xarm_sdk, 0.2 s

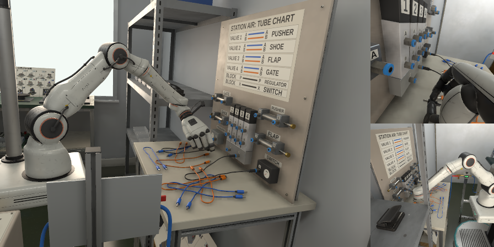R 742 -32 895, 41 -22 -88, -24 -96 13, 0, tips 25 53 154, 27 79 156, 9 64 89, -14 62 79, -31 59 72. Base. Camera 74 -988 1311, 46 85 -24, 88 -46 8
arm.set_servo_cartesian([742.0, -31.8, 895.0, 171.3, -26.6, -9.9])
arm.set_gripper_position(0)
arm.move_thumb(25.0, 53.0, 154.0)
arm.move_index(26.8, 78.5, 156.2)
arm.move_middle(8.9, 63.7, 88.7)
arm.move_ring(-14.1, 61.5, 79.1)
arm.move_little(-31.0, 59.1, 72.0)
base.move(0.0, 0.0, 0.0)

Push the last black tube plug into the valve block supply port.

arm.set_servo_cartesian([732.2, -55.6, 919.2, 171.1, -25.9, -5.7])
arm.set_gripper_position(2)
arm.move_thumb(26.9, 64.5, 148.5)
arm.move_index(28.6, 67.0, 149.7)
arm.move_middle(8.9, 63.7, 88.6)
arm.move_ring(-14.4, 61.6, 78.8)
arm.move_little(-30.2, 58.8, 72.7)
base.move(0.1, 0.0, 0.0)
